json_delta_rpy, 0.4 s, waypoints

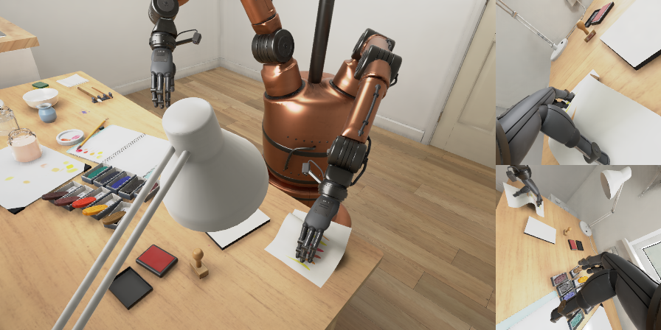R 377 -471 228, 0 0 -100, 100 0 0, 81, tips 13 -10 103, 18 89 104, 3 90 105, -11 90 102. L 671 -121 7, 3 -2 -100, -83 55 -3, 81, tips 12 20 99, 17 -91 103, 4 -97 103, -11 -89 102. Camera 1192 -293 594, -81 3 -58, 2 100 3

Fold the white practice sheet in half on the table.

{"right": {"position": {"x": 1.2, "y": -0.2, "z": -0.5}, "rotation": {"roll": 0.0, "pitch": 0.1, "yaw": 0.0}}, "left": {"position": {"x": -2.9, "y": 1.4, "z": -5.7}, "rotation": {"roll": 0.4, "pitch": 1.0, "yaw": -0.1}, "grip": 0.47, "thumb": {"thumb_x": 1.2, "thumb_y": -48.6, "thumb_z": 6.7}, "index": {"index_x": 0.1, "index_y": 22.9, "index_z": 4.7}, "middle": {"middle_x": -0.2, "middle_y": 17.2, "middle_z": 2.9}, "ring": {"ring_x": 0.0, "ring_y": 2.2, "ring_z": 0.6}}}
